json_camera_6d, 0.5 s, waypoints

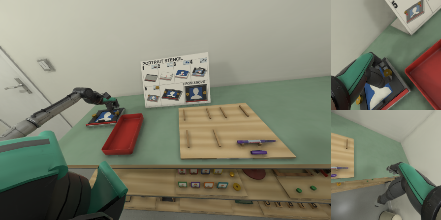R 452 16 149, 14 80 58, 64 -52 56, 96, tips 15 -12 123, 21 106 124, 4 106 125, -13 107 122, -28 104 102. L -305 16 687, 14 80 59, -22 60 -77, 10, tips 17 -29 124, 15 -63 125, 6 -45 63, -10 -42 56, -22 -42 51. Base. Head 41 26. Camera 407, -15 -80 -58
{"right": {"position": [0.452, 0.016, 0.149], "rotation": [-0.755, -0.292, 0.587, 0.640, -0.524, 0.562], "gripper": 0.096, "thumb": [0.015, -0.012, 0.123], "index": [0.021, 0.106, 0.124], "middle": [0.004, 0.106, 0.125], "ring": [-0.013, 0.107, 0.122], "little": [-0.028, 0.104, 0.102]}, "left": {"position": [-0.305, 0.016, 0.687], "rotation": [0.966, 0.024, -0.259, -0.221, 0.603, -0.767], "gripper": 0.010, "thumb": [0.017, -0.029, 0.124], "index": [0.015, -0.063, 0.125], "middle": [0.006, -0.045, 0.063], "ring": [-0.010, -0.042, 0.056], "little": [-0.022, -0.042, 0.051]}, "base": [0.000, 0.000, 0.000], "head": [0.715, 0.460]}

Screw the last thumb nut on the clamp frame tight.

{"right": {"position": [0.452, 0.016, 0.149], "rotation": [-0.755, -0.292, 0.587, 0.640, -0.524, 0.562], "gripper": 0.096, "thumb": [0.015, -0.012, 0.123], "index": [0.021, 0.106, 0.124], "middle": [0.004, 0.106, 0.125], "ring": [-0.013, 0.107, 0.122], "little": [-0.028, 0.104, 0.102]}, "left": {"position": [-0.305, 0.016, 0.688], "rotation": [0.959, 0.039, -0.279, -0.245, 0.602, -0.760], "gripper": 0.015, "thumb": [0.017, -0.025, 0.124], "index": [0.015, -0.067, 0.126], "middle": [0.006, -0.044, 0.063], "ring": [-0.010, -0.042, 0.056], "little": [-0.021, -0.041, 0.051]}, "base": [0.000, 0.000, 0.000], "head": [0.713, 0.460]}
